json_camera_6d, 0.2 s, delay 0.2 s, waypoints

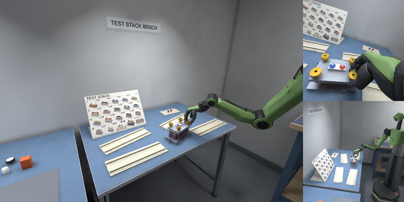R 256 145 960, -28 94 19, -42 -30 86, 18, tips 7 30 123, 27 61 125, 6 65 126, -10 43 56. Base. Camera 559, 1 -95 -32
{"arm": {"position": [0.256, 0.145, 0.960], "rotation": [-0.863, -0.157, -0.481, -0.422, -0.298, 0.856], "gripper": 0.018, "thumb": [0.007, 0.030, 0.123], "index": [0.027, 0.061, 0.125], "middle": [0.006, 0.065, 0.126], "ring": [-0.010, 0.043, 0.056]}, "base": [0.000, 0.000, 0.000]}

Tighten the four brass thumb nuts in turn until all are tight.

{"arm": {"position": [0.257, 0.145, 0.962], "rotation": [-0.864, -0.159, -0.478, -0.420, -0.298, 0.857], "gripper": 0.037, "thumb": [0.013, 0.020, 0.124], "index": [0.026, 0.073, 0.125], "middle": [0.006, 0.073, 0.126], "ring": [-0.010, 0.041, 0.060]}, "base": [0.000, 0.000, 0.001]}
